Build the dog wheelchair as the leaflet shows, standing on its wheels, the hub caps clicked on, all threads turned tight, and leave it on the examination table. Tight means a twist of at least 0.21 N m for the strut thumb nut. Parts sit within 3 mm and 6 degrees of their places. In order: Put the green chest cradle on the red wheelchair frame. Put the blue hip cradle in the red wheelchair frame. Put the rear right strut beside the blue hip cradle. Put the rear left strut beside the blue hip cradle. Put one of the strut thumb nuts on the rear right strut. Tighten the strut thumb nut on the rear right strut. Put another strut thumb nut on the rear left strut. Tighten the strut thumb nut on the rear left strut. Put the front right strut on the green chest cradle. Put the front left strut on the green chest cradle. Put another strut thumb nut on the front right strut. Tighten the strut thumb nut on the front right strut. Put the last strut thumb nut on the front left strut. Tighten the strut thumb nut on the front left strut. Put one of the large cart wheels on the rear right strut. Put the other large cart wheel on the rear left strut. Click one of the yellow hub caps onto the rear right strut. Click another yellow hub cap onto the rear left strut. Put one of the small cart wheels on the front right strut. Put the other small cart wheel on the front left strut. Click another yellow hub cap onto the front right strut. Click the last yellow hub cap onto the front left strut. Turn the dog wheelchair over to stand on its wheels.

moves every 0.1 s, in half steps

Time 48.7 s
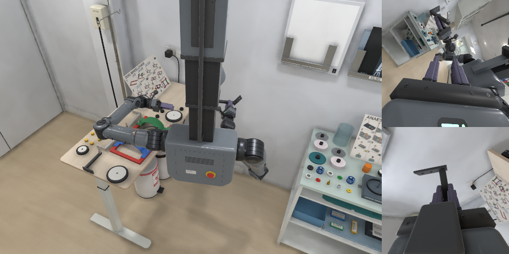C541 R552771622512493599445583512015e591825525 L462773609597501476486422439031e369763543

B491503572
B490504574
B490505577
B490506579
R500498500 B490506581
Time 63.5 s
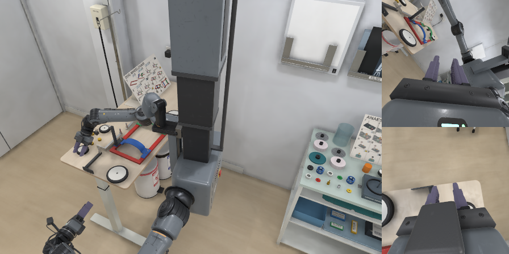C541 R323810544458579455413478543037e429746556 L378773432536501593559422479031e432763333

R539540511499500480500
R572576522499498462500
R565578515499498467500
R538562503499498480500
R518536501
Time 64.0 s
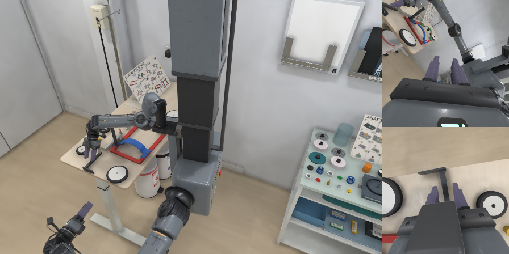C541 R336826548478586454409499542037e428753553 L378773432536501593559422479031e432763333

hold
R500500502500500498500
hold
hold
R499508496
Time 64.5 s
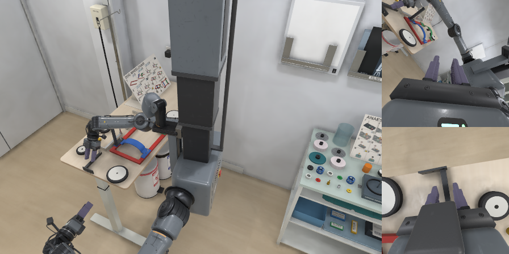C541 R336827547479586454409500542037e427754551 L378773432536501593559422479031e432763333

R499516494498500502500
R499524494
R497528494500500500463
R497524494
R497516495
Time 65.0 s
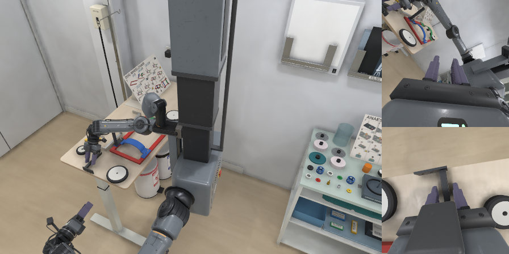C541 R335833546478586453409500542037e427759549 L378773432536501593559422479031e432763333

hold
R500502500
hold
hold
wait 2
R500468498500500502500
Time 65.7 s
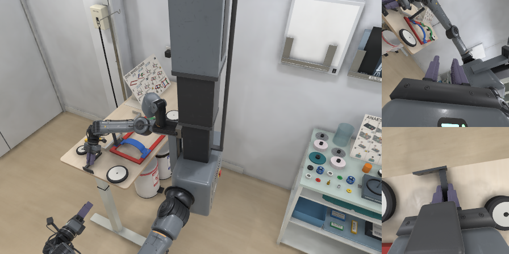C541 R335834546478586453409500542015e427759549 L378773432536501593559422479031e432763333

R503442496503496506500e509438540
R505440491510488518500e524430574
R513452478514478526500e540442590
R519454466520470533500e548448590
R520452458523468538500
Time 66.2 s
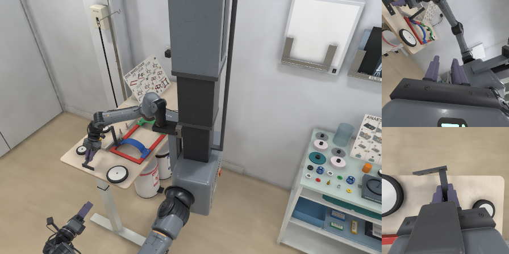C541 R337820541468586459406478527015e435743568 L378774432536501593559422479031e432763333

R525454449525466540500
R528454445529466540500
R531460440531466539500
R533462436533466537500
R535468436537466536500
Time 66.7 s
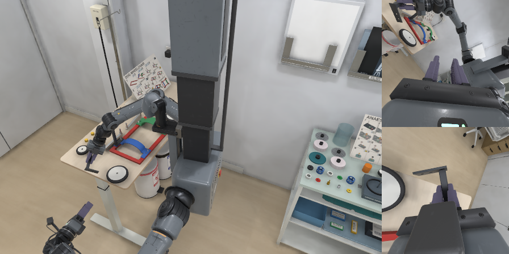C541 R345808525448580470419443485015e446733579 L378773432536501593559422479031e432763333

R535472436540468534500
R535476434542470532500
R535478434542470532500e490456468
R535484436544472530500
R535488438546474529500
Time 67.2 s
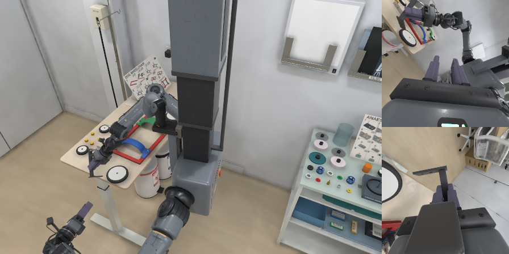C541 R354801507431571484450438440015e444721573 L378773432536501593559422479031e432763333

R535492438549474527500
R533496440551476525500
R530504444553478524500
R528508447554480522500e465474386
R524514455552482519500e470484383
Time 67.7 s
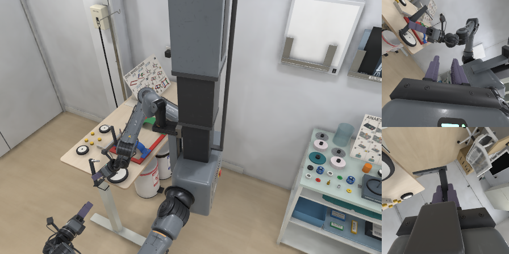C541 R363801491418558499479469407015e435713549 L378773432536501593559422479031e432763333

R521516463548484517500e475498389
R516516474539488511500
R511512481529494508500
R505508491516498504500
hold
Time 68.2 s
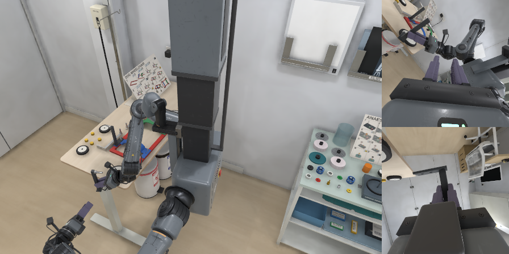C541 R367805484413548508490499400015e430714528 L378773432536501593559422479031e432763333

R500500502502500500500
hold
hold
B500500499
B498495492
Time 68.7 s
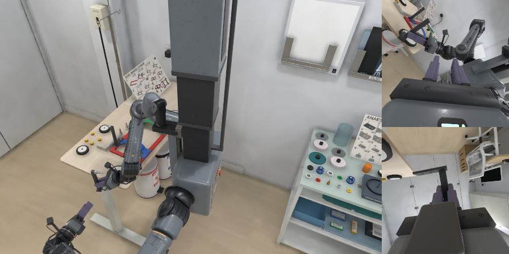C541 R367805485413548509490500400015e431714528 L378773432536501593559422479031e432763333

B494487479
B488477463
B484469449
B481463439
B479460434
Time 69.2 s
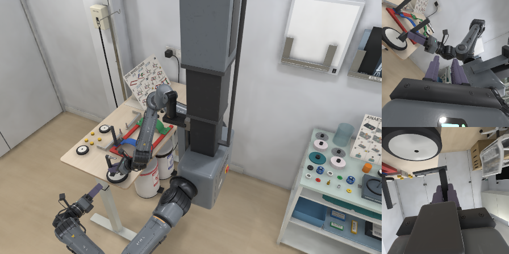C541 R382805516415548522475500403015e452714548 L385773462550501587554422470031e424763356

B478460433
B479463436
B482467444
R497498495500500502500 B486474456
B491482471
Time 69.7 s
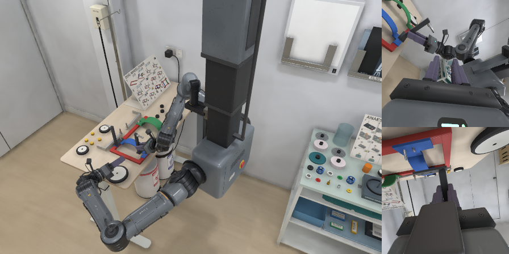C541 R414805556422548540454500411015e489714572 L405774504568501573546422458031e418763391

R497500495 B497492487
hold
hold
hold
hold
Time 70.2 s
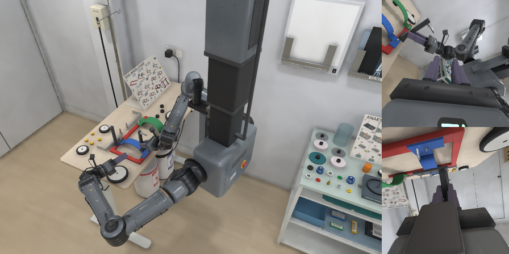C541 R417805559423548542452500412015e492715574 L407773507570501572546422457031e418763394

hold
hold
hold
hold
R500518498
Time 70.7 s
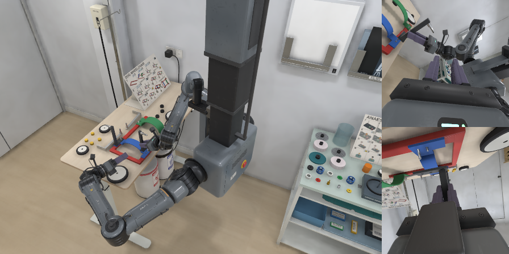C541 R417805560423548542452500412015e493715574 L407773507570501572545422457031e418763394

R498532498
R498524498
hold
hold
R500500500
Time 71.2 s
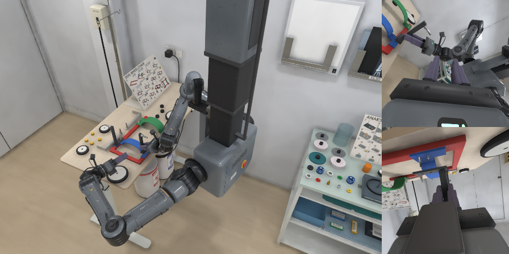C541 R417809559423548542452500412015e491718573 L407773507570501572545422457031e418763394

hold
R498506500500498498500
R496512499e498516512
R498512502e497524518
R500510502e500520516
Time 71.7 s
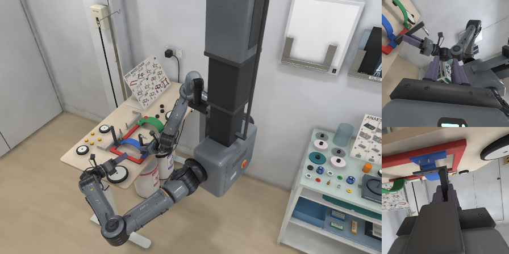C541 R417812559423548542453500412015e490721576 L407773507570501572545422457031e418762394

R500510500e499516508
R500510500
R500506500
hold
hold
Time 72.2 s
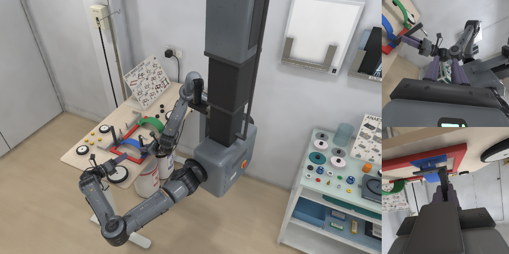C541 R417813559423548542453500412015e490723577 L407773507570501572545422457031e418763394

R500512500
R500522500500500500519
R500520498e494522503
R500514500e497522510
Re499514508
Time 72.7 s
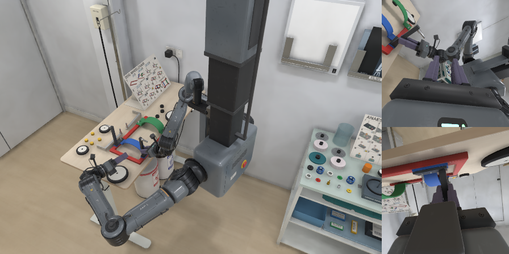C541 R417818559423548542452500412022e489728577 L407773507570501572545422457031e418763394

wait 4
R500500500
hold
hold
R522480487
R543460480503500496500
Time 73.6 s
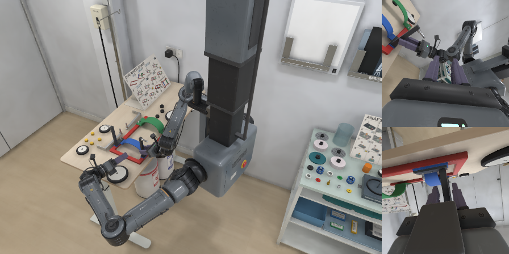C541 R418816558423548542453500412034e489727578 L407773507570501572545422457031e418763394

R548456491514494488500e510454487
R541458508525486477500e518426474
R537460527535484469500e528422486
R535458541538484463500e538428499
R536450564538494461500e543420484
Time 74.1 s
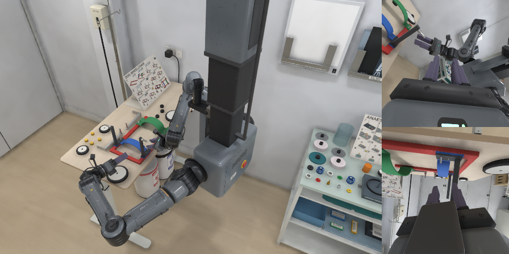C541 R430804562430555545467531411034e496710575 L407773507570501572545422457031e418763394

R538440586537506465504e541424482
R536440600528510470500e550444515
R533448608516508472507
R531462613506502473500
R526474615495496475503
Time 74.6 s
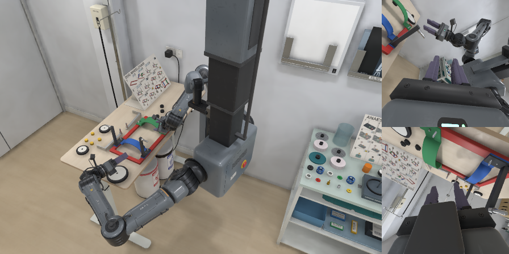C541 R440790589450562560477558422041e512696583 L407773507570501572545422457031e418763394

R517488611491490481500
R509500608488482486500e606552622
R502512603487476490500e608586626
R498518599490474497504e600584597
R494522588492470501500e591580571
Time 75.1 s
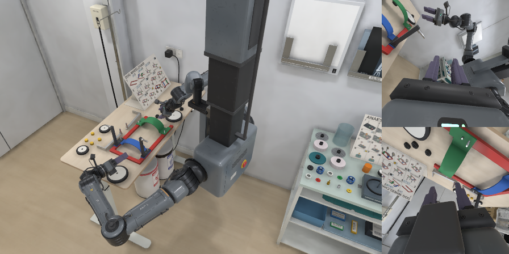C541 R443791618449574544498551414047e541710612 L407773507569501572545422457031e418763394

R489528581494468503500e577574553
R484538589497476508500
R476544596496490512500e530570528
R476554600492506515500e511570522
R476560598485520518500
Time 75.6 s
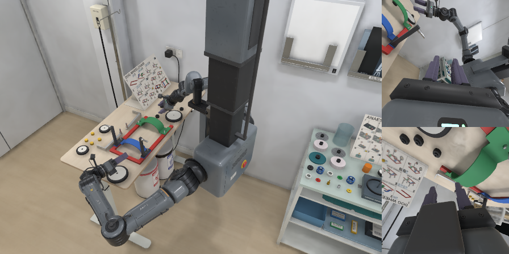C541 R438802644438572532507546411047e553729622 L407773507570501572545422457031e418763394

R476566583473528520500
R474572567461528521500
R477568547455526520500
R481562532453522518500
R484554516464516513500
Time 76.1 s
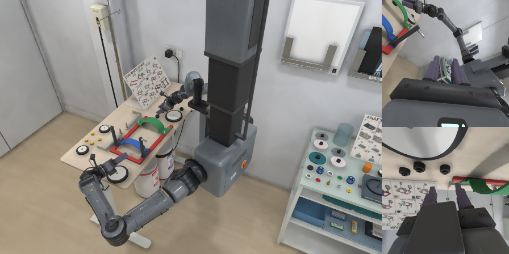C541 R433820662433570523478511403047e548745624 L407773507570501572545422457031e418763394

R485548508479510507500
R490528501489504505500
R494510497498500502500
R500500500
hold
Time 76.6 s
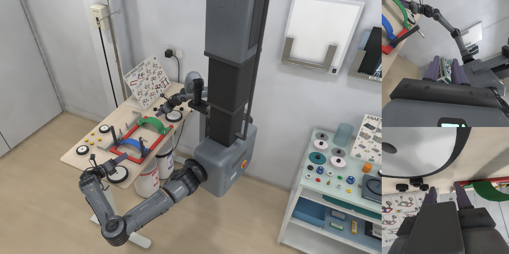C541 R431827663431570519474500404047e545750624 L407773507570501572545422457031e418763394

R500498502500502500500
R494494517500514500500
R489486537500530500500
R484478556500542500500
R480476570500546500500
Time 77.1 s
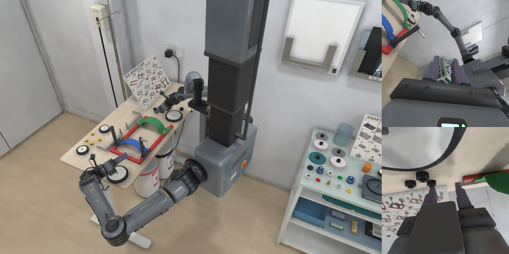C541 R430824671436570532455500411047e540750623 L407773507570501572545422457031e418763394

R478486570500544500500
R480502558500540500500
R485520538500526500500
R489530521502512498500
R497522510
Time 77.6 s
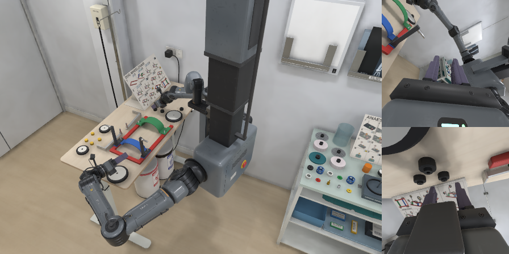C541 R425826685448570549431500427047e525755616 L407773507570501572545422457031e418763394

R498506502500502500500
hold
hold
R500508500
R498516500
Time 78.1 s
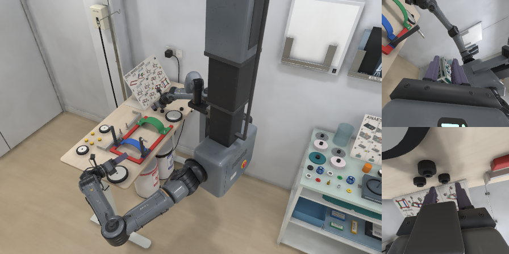C541 R425827685449570550431500428047e524756616 L407773507570501572545422457031e418763394

R496522501
R494524503502498500460
R495520505502500500460
R497514504500500500460
hold
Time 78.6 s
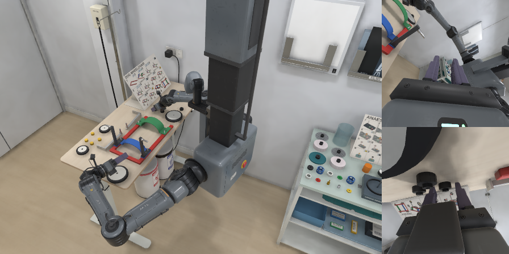C541 R424833686448570550431500428047e520760614 L407773507570501572545422457031e418763394

hold
R500500500500500500460
hold
hold
hold
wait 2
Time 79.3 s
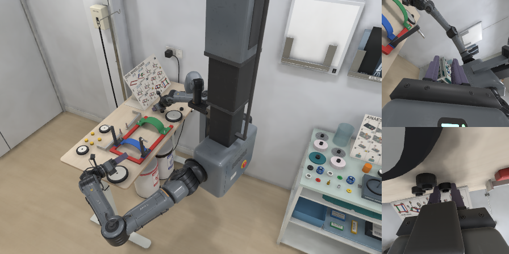C541 R423833686448570550431500428028e520760614 L407773507570501572545422457031e418763394

R500468498498500502500
R498436488492500503500
R496420459473500508500
R494424424456498514500e541448522 Le500498500
R494426402447498515500
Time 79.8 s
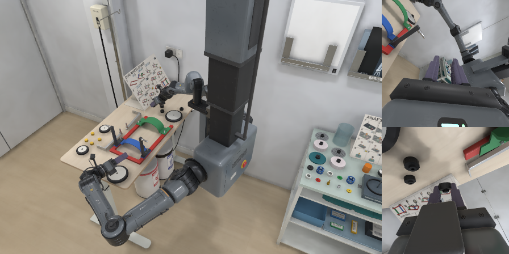C541 R422815674442575533432478430028e528750618 L407773507570501572545422457031e418763394

R493434390448498513500
R490438385448496511500
R490442383450496509500
R492446382453496505500
R493452378453494504500 L501500506
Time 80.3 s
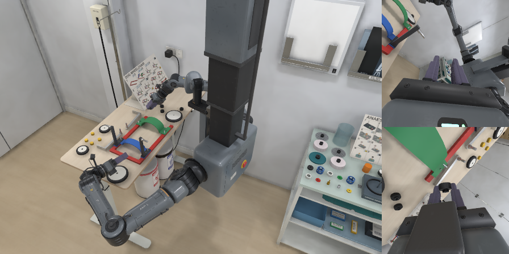C541 R420799642434575496438442447028e536745621 L407773507570501572545422457031e418762394

R493454376453494504500 L501502533496494501500
R493456378455494502500 L501504563491490505505
R493456378456492498500 L502500589489484509500
R493458376456492496500e490506497 L503496607486478512511
R495458374456492496500e492508497 L506490614482474516500
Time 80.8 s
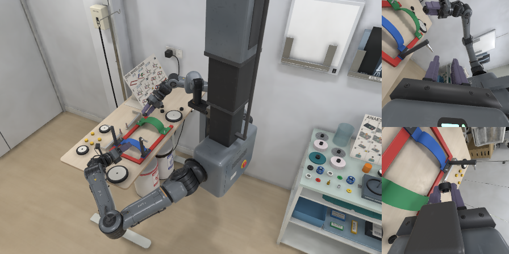C541 R417786609435566462440425472028e537746621 L408773529558514580556422472037e413766403

R497460376456490494500 L510488615481470520513
R497460380457488492500 L514488613485470522500
R498460387459486490500 L517490611487472522500
R499466409465486489500 L518494600489478519500
R499472435473488490500 L518498585494482515500
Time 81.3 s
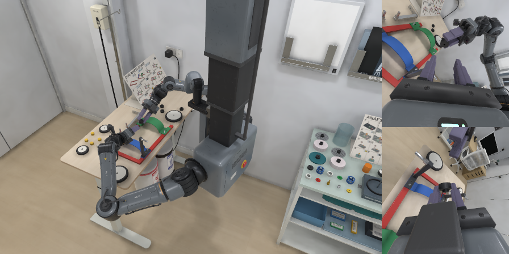C541 R416776580446552434435424492028e530750619 L413771559534532588574432496044e405767423

R501484466485494494500 L515506567497488508500
L515512549
L509510525
L503504508500500502500
R498500500
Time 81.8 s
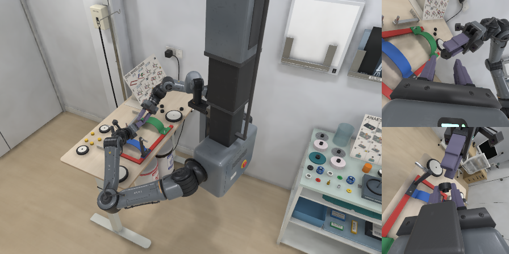C541 R416775577448550431434425495028e528751618 L416773568530534589576434500044e403769434

hold
R500500500
hold
L499502504
L500504512
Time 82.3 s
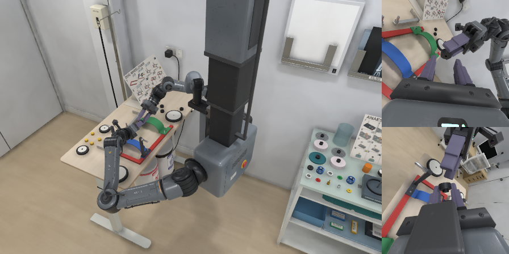C541 R416775577448550431434425495028e528751618 L416773568530534589576434500044e403769434

L505506521500500498500
L508508527
L508508527502500500460
L507506523502500500460
L504506515500500500460
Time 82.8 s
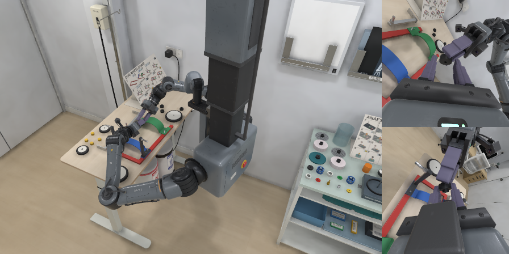C541 R416775577448550431434425495028e528751618 L418775575531533589575434499034e403771440

L503504506500500500460
hold
hold
L500500500
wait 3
R500500500498500500516
hold
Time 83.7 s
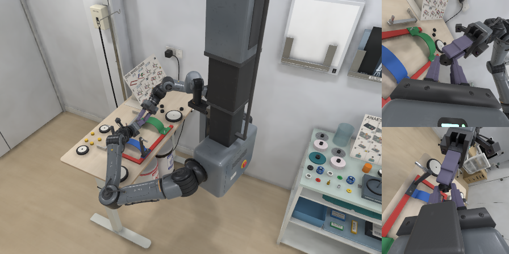C541 R416775577448550431434425495028e528751618 L418775575531534589575434499029e403771440

R500500500500500500500
hold
R500500500
hold
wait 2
R513486520
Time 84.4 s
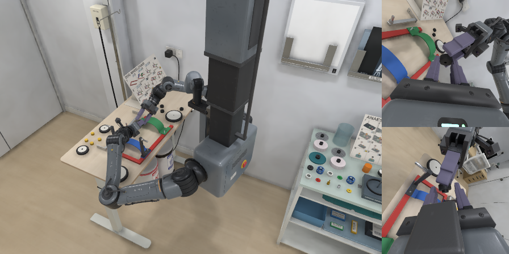C541 R417775577448550431434425495044e528751618 L418775575531533589575434499029e403771441

R527468536500500502500
R529440524498496514500
R519420497498494528500
R507410465494494540500
R498406441492496545500 L499502494498500500500
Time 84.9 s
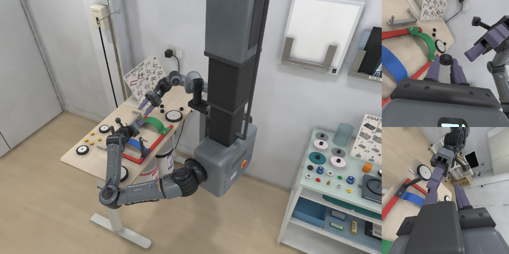C541 R422755576441535428454411494044e537751621 L418775575531534589575434499029e403771441

R495404433491498547500 L500506470493498493500
R500402431489500547500 L502508440486496484500
R507404436487502547500e512538500 L507512410481496477500
R515410450488504543500e512534500 L507514390477494475500
R519424466489504535500e510528499 L509516380475494474500
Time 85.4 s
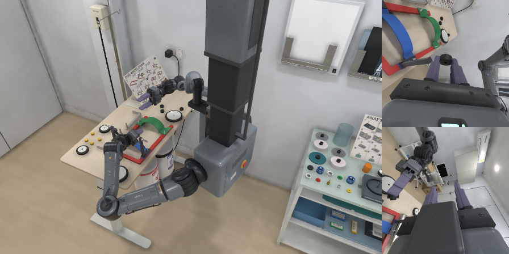C541 R423729560431502427494400503044e540760622 L419778553533542585562423515029e405769425

R519440480490502525500e510520499 L509516378477494475500
R511466491494502513500 L507512376477492477500
L507512376479492479500
R500500500 L509514380480494481500
L508512386480494481500
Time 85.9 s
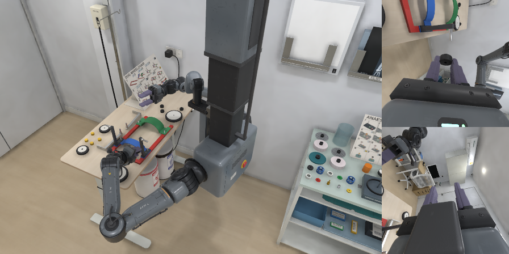C541 R425723559431494428503400506044e541763622 L420782519536552578544417535029e416758395

L505508404484494484500
L505508422488496488500
L505506438491496491500
L503504452493496493500
L502502472
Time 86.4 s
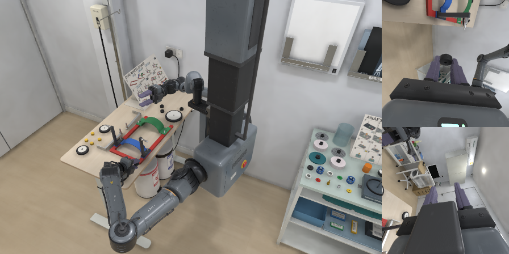C541 R425723559431494428503400506044e541763622 L421784501537556574534418545029e430745380

L501500492498500500500
hold
L498500502
hold
B500500497
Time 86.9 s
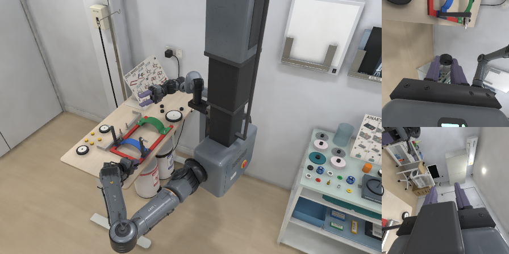C541 R425723559431494428503400506044e541763622 L421784501537556574534418546029e431745379

B500500491
B500500484
B500500477
B500500470
B500501464
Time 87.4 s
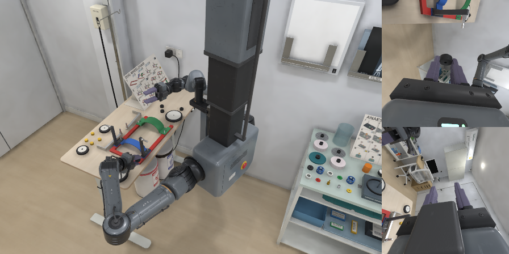C541 R432723567425494434503400506044e551763621 L422784510543556570538418543029e423745387

B500501459
B500500453
B500500448
L502500500 B499500443
B499500438
